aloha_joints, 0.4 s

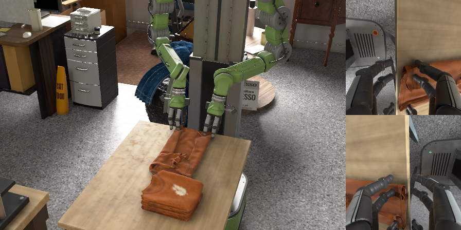R joints -40 -38 10 109 150 78 21, 262 -89 11, 28 6 -96, -96 2 -28, 40, tips 18 -28 147, 18 28 147, -18 27 147, -18 -27 147. L joints -41 -36 9 109 15 -77 -114, 264 72 10, 28 -10 -95, 96 3 28, 43, tips 19 30 146, 18 -30 147, -18 -30 147, -18 29 147. Torso joints 827. Base. Camera 1818 423 1024, -82 -28 -50, -33 94 1
[-0.724, -0.632, 0.153, 1.901, 0.260, -1.350, -1.988, 0.34, 0.019, 0.030, 0.146, 0.018, -0.030, 0.147, -0.018, -0.030, 0.147, -0.018, 0.029, 0.147, -0.695, -0.665, 0.178, 1.900, 2.612, 1.367, 0.363, 0.32, 0.018, -0.028, 0.147, 0.018, 0.028, 0.147, -0.018, 0.027, 0.147, -0.018, -0.027, 0.147, 0.827, 0.000, 0.000, 0.000]

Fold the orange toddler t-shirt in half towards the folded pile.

[-0.721, -0.631, 0.149, 1.894, 0.256, -1.336, -1.994, 0.21, 0.019, 0.021, 0.144, 0.018, -0.016, 0.144, -0.018, -0.017, 0.144, -0.018, 0.016, 0.144, -0.697, -0.666, 0.174, 1.897, 2.615, 1.357, 0.370, 0.25, 0.018, -0.025, 0.147, 0.018, 0.024, 0.147, -0.018, 0.024, 0.147, -0.018, -0.026, 0.147, 0.827, 0.000, 0.000, 0.000]
